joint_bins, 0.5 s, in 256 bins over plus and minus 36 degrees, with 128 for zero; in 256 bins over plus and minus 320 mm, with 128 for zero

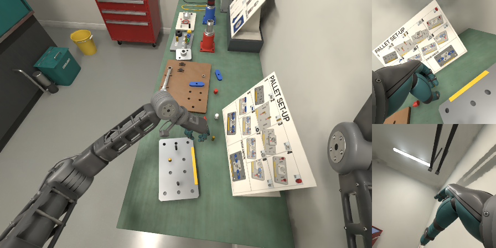R joints 86 12 -16 97 16 -72 24, 605 -151 1692, 90 23 -37, 38 -1 92, 96, tips 15 -12 123, 21 106 124, 4 106 125, -13 107 122. L joints 45 23 -50 94 71 -76 -34, 500 -3 1013, -1 -2 -100, -8 100 -2, 15, tips 15 -32 123, 23 -62 125, 6 -64 125, -10 -40 65. Torso joints 451. Base. Head 6 60. Camera 226 7 1598, 49 5 -87, 11 -99 0

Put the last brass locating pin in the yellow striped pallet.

128 128 128 128 128 128 128 255 128 128 128 128 128 128 128 128 128 128 128 128 156 78 118 51 127 132 97 52 128 129 128 128 127 128 128 128 128 128 128 128 128 128 128 128 128 128
